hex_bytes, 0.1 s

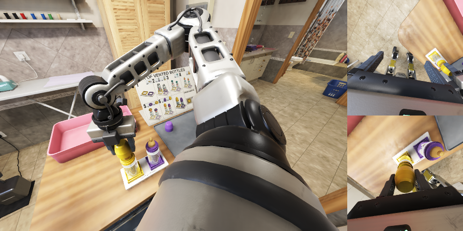R -167 328 231, 0 100 0, 98 0 20, 50. L -341 201 40, 0 100 0, 45 0 89, 110. Base. Head -63 39. Camera 506, 0 62 78, 100 0 0

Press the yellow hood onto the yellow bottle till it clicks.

81380388C800800800A99800800800800800800000800800800800800
